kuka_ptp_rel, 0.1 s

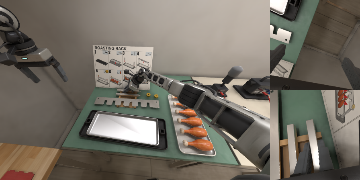R joints 63 6 -71 40 -83 56 -63, 581 38 22, 9 63 -77, 99 -14 0, 13. L joints 96 62 -83 95 -86 102 -146, 450 337 251, 0 0 -100, 0 100 0, 110. Torso joints 484. Base. Head -4 46. Camera 121 -6 498, 69 -5 -72, -7 -100 0

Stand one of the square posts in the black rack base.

R: PTP_REL {A1 0.47, A2 0.99, A3 -0.32, A4 2.31, A5 -0.33, A6 0.22, A7 1.86}
R: GRIP(0.4)
